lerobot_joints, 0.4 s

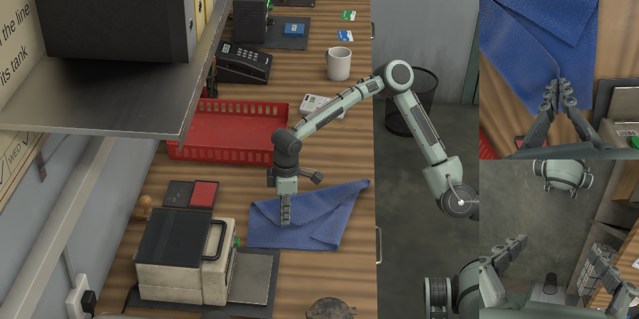R joints 148 4 -115 61 148 -105 52, 480 29 242, 0 0 -100, 0 100 0, 116. L joints 146 28 63 99 -135 -78 -34, 19 648 42, 1 0 -100, -99 -17 -1, 3. Torso joints 174. Camera -1293 550 1256, 78 13 -61, 14 -99 -3
{"right_j1.pos": 147.6, "right_j2.pos": 3.9, "right_j3.pos": -114.7, "right_j4.pos": 61.2, "right_j5.pos": 148.1, "right_j6.pos": -104.8, "right_j7.pos": 52.0, "right_grip.pos": 100, "left_j1.pos": 145.6, "left_j2.pos": 28.3, "left_j3.pos": 63.4, "left_j4.pos": 99.0, "left_j5.pos": -135.4, "left_j6.pos": -78.2, "left_j7.pos": -34.2, "left_grip.pos": 2, "t1.pos": 173.7}

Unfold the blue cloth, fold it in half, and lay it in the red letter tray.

{"right_j1.pos": 147.6, "right_j2.pos": 3.8, "right_j3.pos": -114.6, "right_j4.pos": 61.0, "right_j5.pos": 148.1, "right_j6.pos": -104.9, "right_j7.pos": 51.9, "right_grip.pos": 100, "left_j1.pos": 141.7, "left_j2.pos": 26.1, "left_j3.pos": 64.6, "left_j4.pos": 92.3, "left_j5.pos": -133.1, "left_j6.pos": -86.4, "left_j7.pos": -18.0, "left_grip.pos": 4, "t1.pos": 173.4}
